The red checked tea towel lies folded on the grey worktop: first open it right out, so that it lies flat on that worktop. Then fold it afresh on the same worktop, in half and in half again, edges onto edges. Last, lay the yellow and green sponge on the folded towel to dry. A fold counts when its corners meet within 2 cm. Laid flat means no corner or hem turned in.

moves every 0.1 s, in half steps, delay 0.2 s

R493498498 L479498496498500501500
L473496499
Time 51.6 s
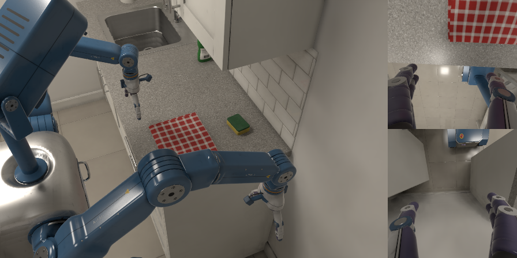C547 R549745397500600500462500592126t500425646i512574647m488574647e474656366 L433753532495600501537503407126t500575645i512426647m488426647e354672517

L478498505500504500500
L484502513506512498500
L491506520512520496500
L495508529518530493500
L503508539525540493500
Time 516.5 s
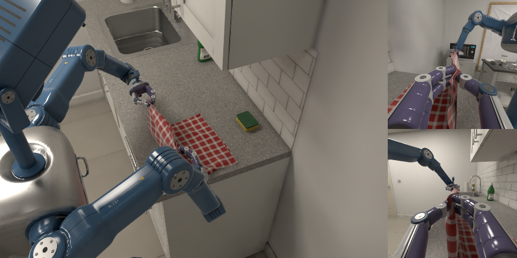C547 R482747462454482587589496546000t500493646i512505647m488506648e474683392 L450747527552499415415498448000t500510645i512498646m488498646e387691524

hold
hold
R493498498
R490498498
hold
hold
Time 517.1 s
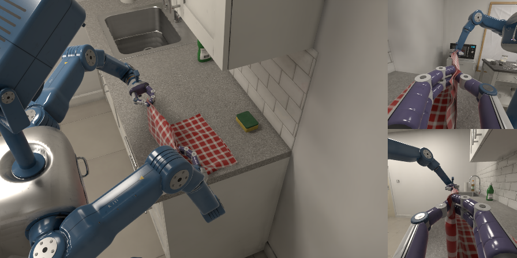C547 R482748462454482587589496546000t500493646i512505647m488506648e474683392 L450747527552499415415498448000t500510645i512498646m488498646e387691524

R494496499
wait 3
R505496503500500503500 L501494502500496503500
R516498510498500504500 L512494508498494504500
R529498517497502505500 L524496514496492508500
R540500521495504509500 L532500518495488509500
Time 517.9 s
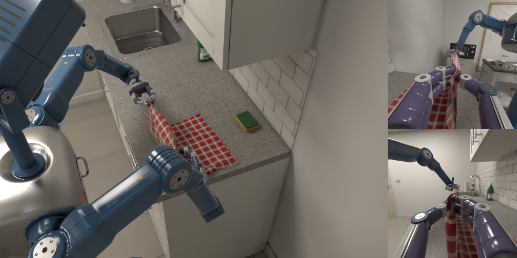C547 R483747463455482587589497546000t500493646i512505647m488506648e474684392 L451747528553499415415498447000t500510645i512498646m488498646e388692523

R544502523494506512500 L536502520492486512500
R542504523494506512500 L535502521492486512500
R538504521494506515500 L532504518492486512500
R538504521493508516500 L534506516491484515500
R535510521490510516500 L533510515491484518500
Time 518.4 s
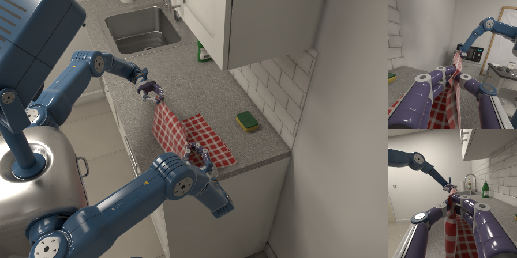C547 R494749469459482589590507543000t500493646i512505647m488506648e477690390 L461749534560499420421487440000t500510645i512498646m488498646e396698522

R535514521488512517500 L533512515492482519500
R536520520485512520500 L530518512492482522500
R534522519482514519500 L529522510493482523500
R527524517482514519500 L526522510493482523500
R521524514482514519500 L522520511493482523500
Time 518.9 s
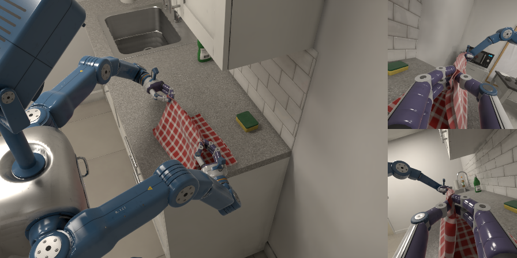C547 R506753475469486594591526533000t500493646i512505647m488506648e478696390 L471754539570504429433470432000t500510645i512498646m488498646e400702520

R517524512484512518500 L518520509492484522500
R516522510484512518500 L517520505492484522500
R513522510485514520500 L515522503495484522500
R509522508485514520500 L513522503495486522500
R504518505489510514500 L504516502497488518500
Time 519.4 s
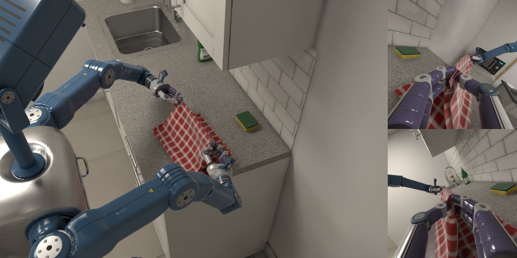C547 R513761479482496598588545518000t500493646i512505647m488506648e478698390 L479761543577513437449453428000t500510645i512497646m488498646e403704519

R501512502490508510500 L500512500497490513500
R497504500495504507500
L492498493501498504500
hold
L491494492501498502500
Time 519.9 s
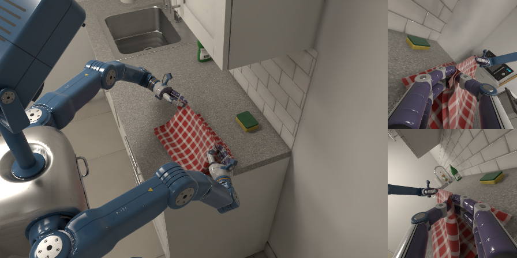C547 R516765480489503599583555507000t500493646i512505647m488506648e477698391 L482766545579519442460446426000t500510645i512497646m488498646e404704518

hold
hold
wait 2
L491492495
hold
R490492498 L489490493
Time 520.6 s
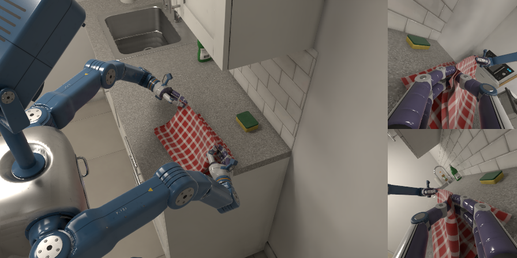C547 R516765480489503599583555507000t500493646i512505647m488506648e477698391 L482766545579520442460446426000t500510645i512497646m488498646e404704518

R488484494502498499500 L487484493502502499500
R484474493504498499500 L484472493500504497500
R482468491506496498500 L480464491501506494500
R478464489507496497500 L476458489499506493500
R477460488508496494500 L473458489501508492500
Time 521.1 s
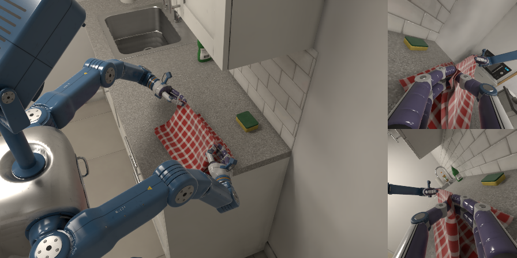C547 R515762479488501599584554509000t500493646i512505647m488506648e477695391 L481762544578518440456447428000t500510645i512497646m488498646e403702519

R476460489508494494500 L473458489501508492500
R476460489509494492500 L472458487501508492500
R473460486509494492500 L467458485502508490500
R469458484511492491500 L465456485504508489500
R470462485511492491500 L467460485504506489500
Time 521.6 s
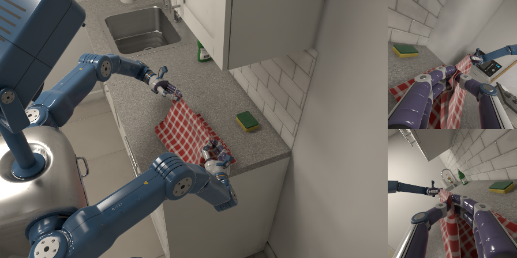C547 R510753477485495599586548516000t500493646i512505647m488506648e476687392 L476753542574512434446451431000t500510645i512498646m488498646e399696520

R476472489507494492500 L473470489504504492500
R489488496 L486486496
R505502503498500501500 L503500503500498503500
R519516511495502507500 L516514507499494508500
R527524514493504511500 L524522511499492511500
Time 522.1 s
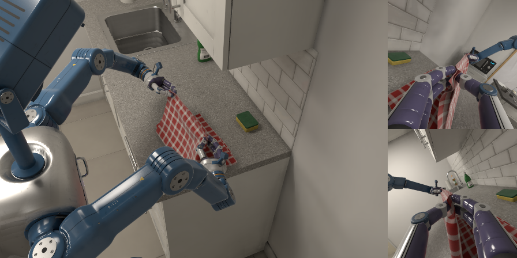C547 R507748475481492598588543521000t500493646i512505647m488506648e475684392 L473748541572509431441455433000t500510645i512498646m488498646e396693521

R525528516493506511500 L524524511497490513500
R521526514492506509500 L519524505497488513500
R517524512490506510500 L514524504497488513500
R516524510489506512500 L511524504499486514500
R512528508487508513500 L510524502497484515500
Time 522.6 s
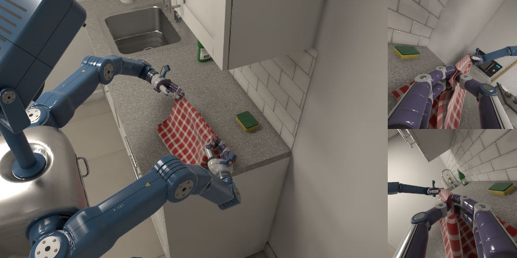C547 R515755479486497599585551514000t500493646i512505647m488506648e477692391 L480755545576515436451448430000t500510645i512498646m488498646e403701519

R513528507489508514500 L510524502498482517500
R509524505490508513500 L507522502498484514500
R505518503492506512500 L503516500497486513500
R498510501495504507500 L499508498499490508500
R493502498497502503500 L493500498
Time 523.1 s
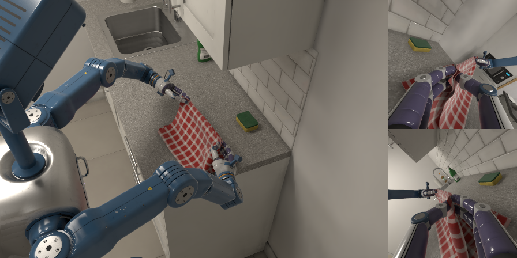C547 R520763482492505600579562504000t500493646i512505647m488506648e477697391 L485763547580522445466441427000t500510645i512498646m488498646e404702518

R492496496
hold
hold
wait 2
R484490493503500497500 L485488491500502500500
R477482488506498498500 L478482489500504497500
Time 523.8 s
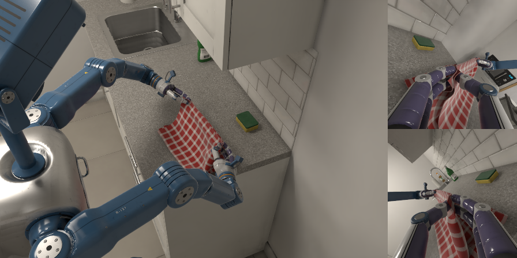C547 R520764482493506600578562502000t500493646i512505647m488505648e477697391 L486764547581523446468440427000t500510645i512498646m488498646e404702518

R467476485509496495500 L472474487501508492500
R463472483509496492500 L465468485501512489500
R462468482512496490500 L461466483503514487500
R462468482512494490500 L462466482503512487500
R461470480511492488500 L462464482503514485500
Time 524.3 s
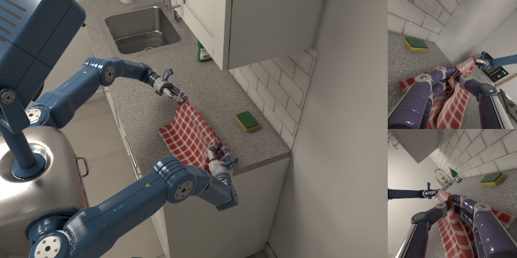C547 R515759479491500600582558507000t500493646i512505647m488505648e476691392 L481759545577517439457443430000t500510645i512498646m488498646e402701519

R458468477511492486500 L460464479505514483500
R457468476515492483500 L457464478505516481500
R456466477516490482500 L456464477506516479500
R461472480515492483500 L460470479506514482500
R470478485510492487500 L468474482506508485500
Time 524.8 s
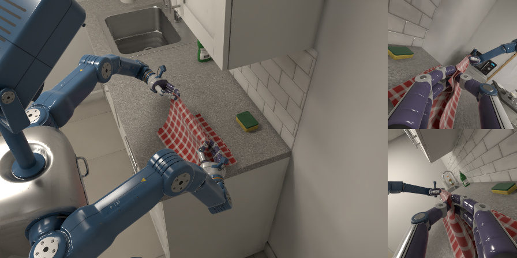C547 R505751474485491598588545518000t500493646i512505647m488505648e474685393 L473751541570508429439454435000t500510645i512498646m488498646e400699520

R487490493505496493500 L482484491
R504500502500500500500 L500494500503496503500
R523510512494504505500 L516508507500488510500
R532518518489506509500 L527514511501482514500
R536522520486508511500 L530520515501482517500
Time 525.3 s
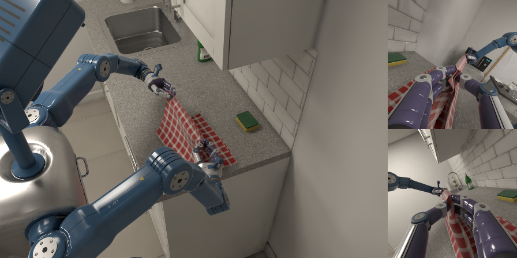C547 R505750474483489598589540520000t500493646i512505647m488505648e475685392 L472750540569507428437458435000t500510645i512498646m488498646e399698520

R532524518487508513500 L527522514498482517500
R527526514487508513500 L522526511497482518500
R522528511487510516500 L518526506497482518500
R519530511485510517500 L514526504497482518500
R516530510487510518500 L509528505497482518500
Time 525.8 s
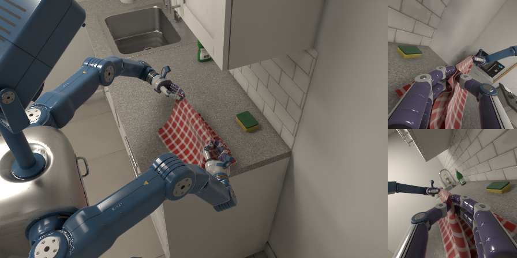C547 R514757478490499599585551509000t500493646i512505647m488505648e476690392 L481757545577516438453448428000t500510645i512498646m488498646e403702519

R509526505489508514500 L504524502497484515500
R504520502493506511500 L500516500499488511500
R500510500497504505500 L496504498
R495502497498502504500 L492498496
L489494493501498502500
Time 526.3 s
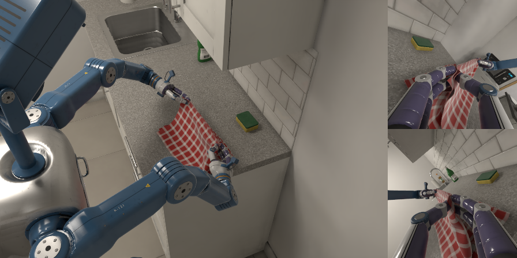C547 R518764481495506600579561500000t500493646i512505647m488505647e476694392 L485764547581523446467442426000t500510645i512498646m488498646e404703518

L488492494
hold
hold
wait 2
R497502500497502503500 L493500498501496504500
R504508502493502508500 L497506500500494510500
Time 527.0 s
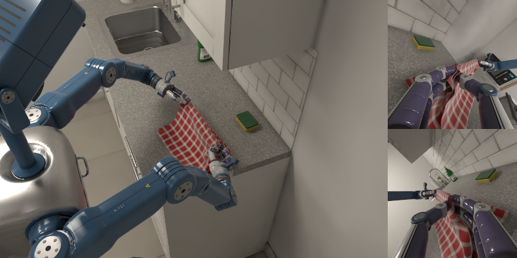C547 R518764481496506600579561500000t500493646i512505647m488505647e476694392 L485764547581523446467441426000t500510645i512498646m488498646e404702518

R508516504490504513500 L501514502498490514500
R514522504488506517500 L505520503497486518500
R515524506488506517500m500485493 L505524503496486521500
R514524504488506520500 L505522503498486522500
R511524504488506520500 L505522503498486522500
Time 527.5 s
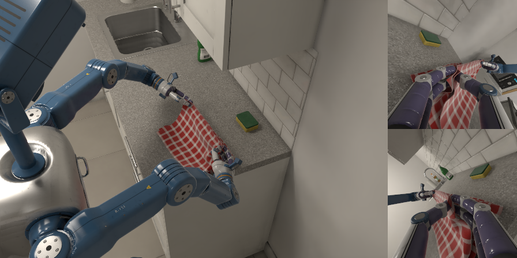C547 R522769483498514599572569492000t500493646i512505647m488505647e477698392 L488770549581532451480436426000t500510645i512498646m488499646e406703517

R508526501486506521500 L504520505499484521500
R507526499488508523500 L503520503499484521500
R504526499488508523500 L501516502498486520500
R502522499488506523500 L501516502498486520500
R500520497488506523500 L501518502499486521500
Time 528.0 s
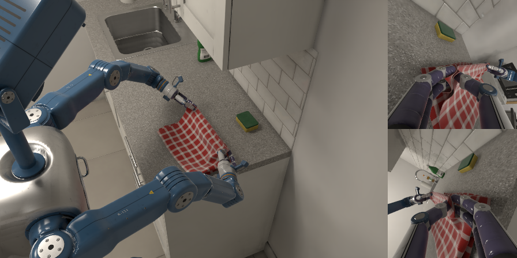C547 R526777485500524597557580481000t500492646i512505647m488505647e477704391 L492777551579545458500432427000t500511645i512498646m488499646e409703516

R502516496488508520500 L500518500501486520500
R502514496488510517500 L499518498501486520500
R500510497489514514500 L496516498502486519500
R499506498490518510500 L496514498502486519500
R495502497492518506500 L494508499503490516500
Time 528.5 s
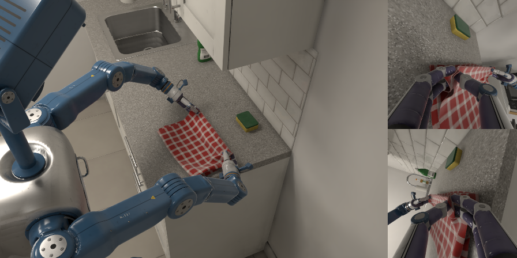C547 R530784487502534594542585469000t500492646i512505647m488505647e476711391 L495784552574558466519433429000t500511645i512498646m488499646e412703514

R489500493494514505500 L493504498504492512500
R487496490495508504500 L489500496
hold
hold
Lt500504499
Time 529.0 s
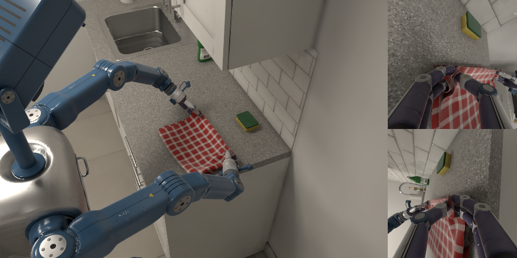C547 R532786488509539592535585461000t500492646i512505647m488505647e475709393 L496786553571564470528436429000t500511645i512498646m488499646e413701513

Lt500508500
Lt500509500
Lt500510500
Lt500510500
Lt500511500
Lt500510500
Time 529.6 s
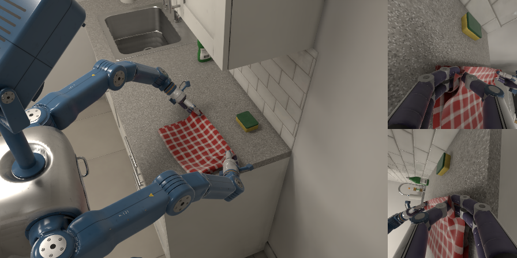C547 R532786488509539592535585460000t500493646i512505647m488505647e475709392 L496786553571564471528436428000t500524645i512507642m488507641e413701513

hold
hold
hold
hold
Rt500502497
Rt500495498
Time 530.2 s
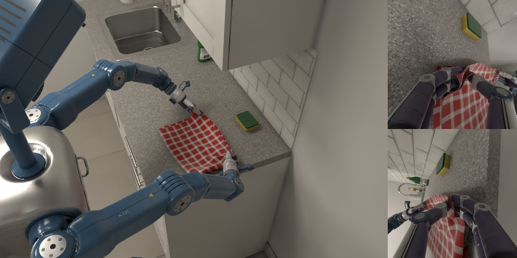C547 R532786488510539592535585460000t500493646i512505647m488505647e475709392 L496786553571564471528436428010t500535645i512508641m488509641e413701513

Rt500495498
Rt500493500
Rt500491500
Rt500490501
Rt500490500
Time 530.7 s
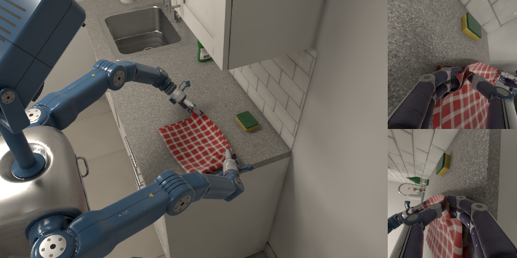C547 R532786488510539592535585460000t500480646i512495643m488495643e475709392 L496786553571564471528436428010t500535645i512508641m488509641e413701513

Rt500490500
Rt500490500
hold
hold
hold
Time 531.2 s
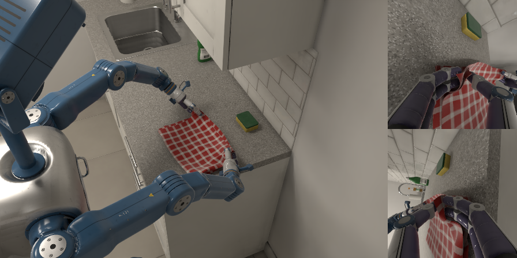C547 R532786488510539592535585460008t500466646i512491641m488491641e475709392 L496786553571564471528436428010t500535645i512508641m488509641e413701513

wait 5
R482484491t500513500i500527506m500528506 L487492493t500487500i500473505m500473506
R484478490 L487488493498498501500
R484480487 L486488496498496501500
R483484483i500514501m500514501 L484492500498494501500i500487502m500487502
R487488477502500499500 L481494505501492502500
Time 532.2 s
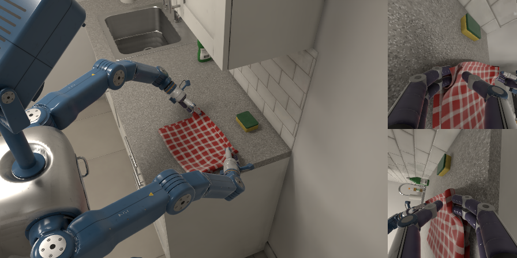C547 R532785487510539592535585460021t500476646i512514646m488515646e475707393 L496785554571564471529436429021t500524645i512485646m488486646e413700514

R490490472i500504500 L479494512501488502500m500496500
R492496468 L477494519501486502500
R492496465 L478494523500484500500
R493498462 L476492524502484499500
R494496461 L476490522502484499500
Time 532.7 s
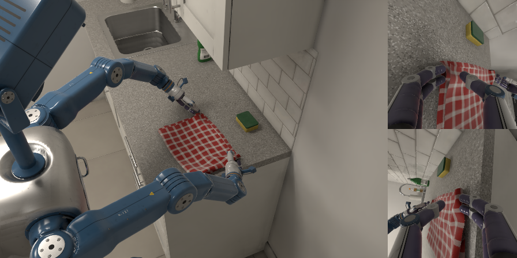C547 R534784482510539592535585460026t500478646i512521646m488521646e477704391 L494785559573564478535436432026t500522645i512480647m488479647e411699515

R494496464 L476486522503484500500
R492494468 L477486516501486502500
R490494478 L483488508
hold
L490494498
